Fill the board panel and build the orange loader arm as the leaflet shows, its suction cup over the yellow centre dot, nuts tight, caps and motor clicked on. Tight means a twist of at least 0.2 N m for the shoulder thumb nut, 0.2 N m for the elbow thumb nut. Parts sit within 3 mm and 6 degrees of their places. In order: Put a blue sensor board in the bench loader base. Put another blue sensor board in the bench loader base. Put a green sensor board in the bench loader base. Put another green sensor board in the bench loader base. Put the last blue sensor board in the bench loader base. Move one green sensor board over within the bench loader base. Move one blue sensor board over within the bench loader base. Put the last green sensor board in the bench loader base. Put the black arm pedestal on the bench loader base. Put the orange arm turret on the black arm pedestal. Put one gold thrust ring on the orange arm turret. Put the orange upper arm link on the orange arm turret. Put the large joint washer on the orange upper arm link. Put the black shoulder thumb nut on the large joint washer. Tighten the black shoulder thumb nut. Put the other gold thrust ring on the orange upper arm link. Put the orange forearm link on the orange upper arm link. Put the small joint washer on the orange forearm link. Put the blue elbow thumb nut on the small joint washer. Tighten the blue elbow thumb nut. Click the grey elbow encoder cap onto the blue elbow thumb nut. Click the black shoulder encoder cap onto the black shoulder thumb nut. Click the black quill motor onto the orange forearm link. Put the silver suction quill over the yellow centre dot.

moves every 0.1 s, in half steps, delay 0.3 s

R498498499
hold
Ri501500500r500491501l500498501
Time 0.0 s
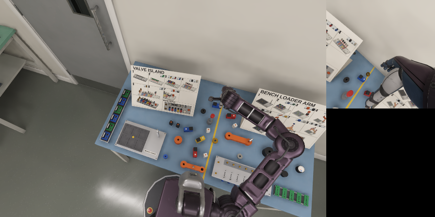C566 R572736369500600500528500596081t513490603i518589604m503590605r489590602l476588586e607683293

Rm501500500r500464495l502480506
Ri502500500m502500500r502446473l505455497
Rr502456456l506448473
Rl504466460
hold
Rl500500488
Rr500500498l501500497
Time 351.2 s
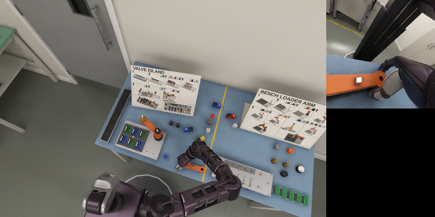C566 R524812298500600500417500444054t513506604i520573605m505573605r492534556l482533550e566734263

Rt500504500i500495500m500495500
Rt500504500i500495500m500495500
Rt500504500i500495500m500495500
Rt500504500i500495500m500495500
Rt500499500i500495500m500500501
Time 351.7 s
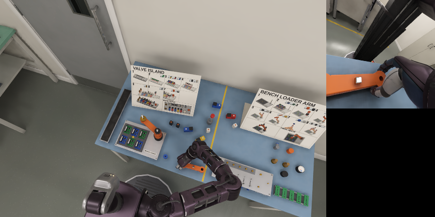C566 R524812298500600500417500444039t513513604i520564605m505565605r492534556l482533550e566734263

Rt500506499i500497499m500498499
Rt501521495i499491498m500491497r500500498l500500498
Rt502529492i498488497m499487496l501500498
Rt502526493m499488496r500500497
Rt503526493i498486497m499487496l501501498
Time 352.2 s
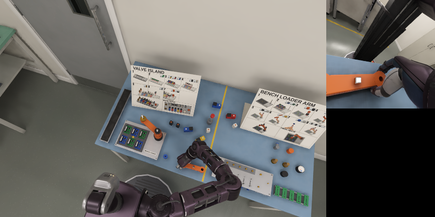C566 R524812298500600500417500444035t513514604i520561605m505562605r492534556l482533550e566734263

Rr500500498l501500498
Rr500500498l500500498
Rr500500498l500500498
hold
Rr500500498l500500498
hold
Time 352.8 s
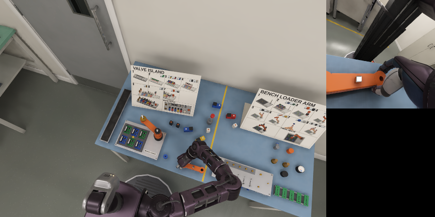C566 R524812298500600500417500444032t513516604i520560605m504561605r492534552l483533546e566734263

hold
R498476499t502526492r500501498l500501499
R498452499
R498436501
R498434499
R498444501t502529490i499485495m500486495r499501499l500501499e507470489
R498464499t503533488i498483494m500484494e505476494
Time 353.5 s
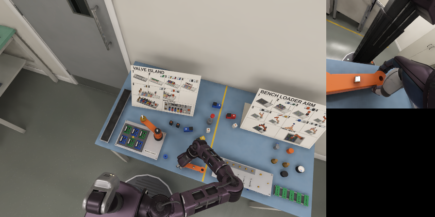C566 R524804298500600500417500444032t513516604i520560606m504561605r492534548l482534544e567731260

R498482501t503536486i498481494m500482494e502486499
Rr500501499
R498498501
hold
hold
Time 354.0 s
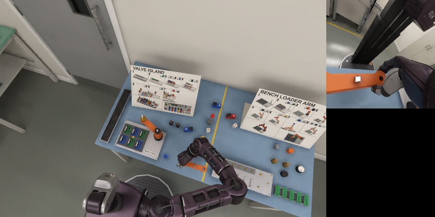C566 R524796298500600500417500444031t513516604i520560605m505561605r491535547l482535543e568726259

R490492509499508498500
R481484518499518498500
R469476530500526500500
R462472539500532500500
R458468542498536501500
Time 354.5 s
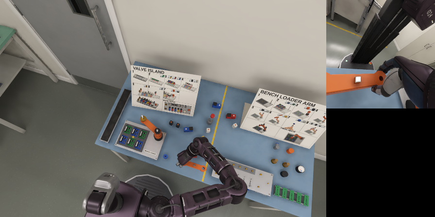C566 R523795299500600500414500449031t512517604i520560605m505561605r492536547l482535543e568726260

R456466543498538501500
R456466543499540498500
R458468542499538498500
R458466542500538500500e494484521
R458466542500538500500e492480523
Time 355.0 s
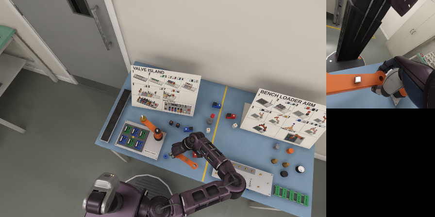C566 R514788309500600499403500475031t512517604i520560605m505561605r492536547l482535543e567725264

R456468543500538500500e492480523
R456468543500538500500e491482526
R458468542500538500500e489482526
R456466543500538500500e485476532
R456466543498538501500e485472532
